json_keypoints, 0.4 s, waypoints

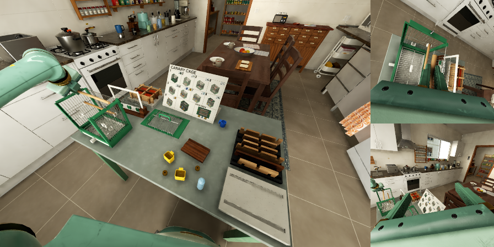R 467 -188 681, 81 59 -7, 58 -75 32, 110. L 554 607 296, 48 40 -78, 88 -25 41, 11. Base. Head 10 47. Camera 137 14 615, 68 12 -73, 17 -98 0
{"right": {"points": [370.1, -259.0, 689.0, 429.1, -139.4, 659.9, 504.2, -237.2, 701.2]}, "left": {"points": [496.6, 558.3, 389.7, 567.6, 602.7, 302.3, 540.5, 610.5, 289.8]}, "base": [0.0, 0.0, 0.000], "head": [0.176, 0.815]}

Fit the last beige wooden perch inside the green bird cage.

{"right": {"points": [370.3, -258.9, 689.1, 429.4, -139.4, 659.9, 504.5, -237.1, 701.1]}, "left": {"points": [493.8, 637.6, 344.0, 561.4, 685.3, 256.5, 544.0, 690.0, 247.9]}, "base": [0.0, -0.1, 0.000]}
